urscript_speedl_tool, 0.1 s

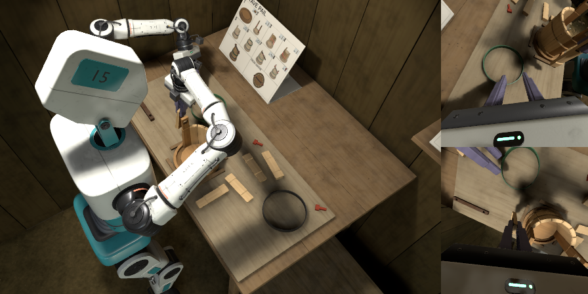R -146 1114 904, -12 99 11, 73 17 -67, 11. L -104 1194 1094, 20 82 -53, -48 -39 -79, 45. Base. Camera 1299, 0 83 56, 100 0 0

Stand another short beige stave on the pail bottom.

speedl(in_tool([-0.163, -0.014, -0.013, -0.41, -0.02, -0.46]), a=5) # right
rq_move(255) # right
speedl(in_tool([-0.102, -0.111, -0.048, 0.38, -0.30, -0.49]), a=5) # left
rq_move(163) # left
set_base([0.000, 0.000, 0.00])
